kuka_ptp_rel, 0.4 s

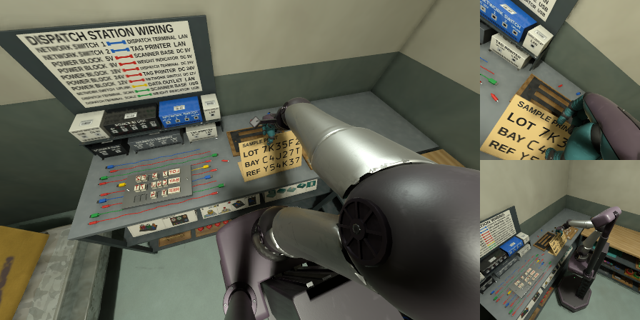R joints 4 -13 -21 128 14 30 -29, 389 -111 294, 0 1 -100, 99 -12 0, 25, tips 15 19 124, 15 74 125, 6 43 74, -10 40 66, -22 39 60. Torso joints 758. Base. Camera 8 131 772, 54 -18 -82, -32 -95 0

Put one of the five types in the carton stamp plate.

PTP_REL {A1 6.20, A2 16.29, A3 -17.34, A4 -12.14, A5 25.99, A6 14.02, A7 -35.20}
GRIP(25.0)
